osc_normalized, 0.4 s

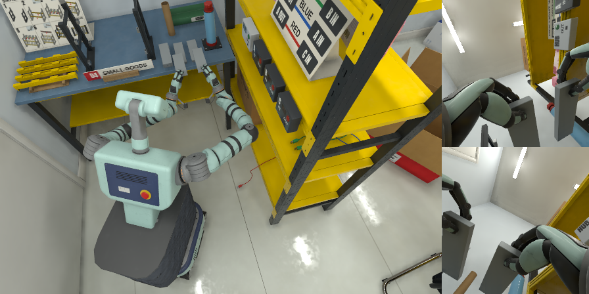R 751 -102 878, 65 76 9, -6 -7 100, 9, tips 13 28 104, 19 49 105, 3 50 105. L 696 -1 878, 99 -14 9, 9 5 -99, 8, tips 13 -28 104, 18 -50 106, 2 -48 105. Base. Camera -227 -479 1829, 48 16 -86, 23 -97 -5

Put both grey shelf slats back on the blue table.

[0.160, 0.094, -0.065, -0.008, -0.018, -0.003, 1.00, 0.000, 0.000, 0.000, 0.000, 0.000, 0.000, 0.000, 0.000, 0.000, 0.177, 0.058, -0.070, 0.028, -0.044, -0.024, 1.00, 0.000, 0.000, 0.000, 0.000, 0.000, 0.000, 0.000, 0.000, 0.000, 0.000, 0.000, 0.000]
